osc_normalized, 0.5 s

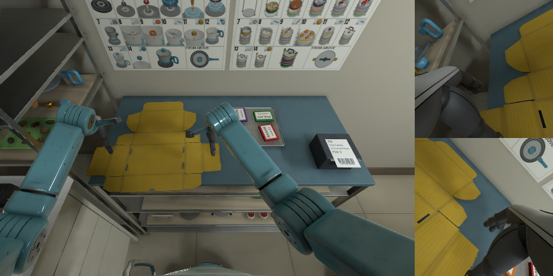R 547 -17 68, -7 0 -100, 100 4 -7, 96, tips 15 -12 123, 21 105 124, 4 106 125. L 544 365 71, -6 -4 -100, -85 -53 7, 96, tips 15 12 123, 21 -105 124, 4 -106 125. Base. Head 0 52. Camera 114 0 633, 62 0 -79, 0 -100 0

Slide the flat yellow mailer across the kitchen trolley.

[0.000, 0.000, -0.023, 0.000, 0.000, 0.000, -1.00, 0.000, 0.000, 0.000, 0.000, 0.000, 0.000, 0.000, 0.000, 0.000, 0.001, 0.001, -0.026, 0.000, 0.000, 0.000, -1.00, 0.000, 0.000, 0.000, 0.000, 0.000, 0.000, 0.000, 0.000, 0.000, 0.000, 0.000, 0.000, 0.000, 0.000]
